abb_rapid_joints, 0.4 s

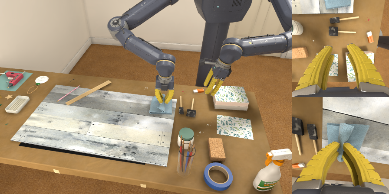R joints 29 65 -53 113 91 -96 86, 425 -423 789, -1 0 -100, -24 -97 0, 4. L joints 72 -2 -91 86 102 -88 10, 486 -209 889, -7 -25 -97, -97 24 0, 42. Camera 1334 -637 1607, -76 10 -65, 14 99 -1
T_ROB_R: MoveAbsJ [29.2,65.2,-53.1,113.0,91.1,-96.5,85.5], vmax, fine, tool0;
T_ROB_R: g_MoveTo 4.4;
T_ROB_L: MoveAbsJ [71.9,-1.7,-90.7,86.2,102.2,-88.3,9.6], vmax, fine, tool0;
T_ROB_L: g_MoveTo 41.5;

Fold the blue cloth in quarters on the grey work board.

T_ROB_R: MoveAbsJ [28.3,63.8,-53.5,112.0,88.9,-95.4,85.2], vmax, fine, tool0;
T_ROB_R: g_MoveTo 1.8;
T_ROB_L: g_MoveTo 40.3;
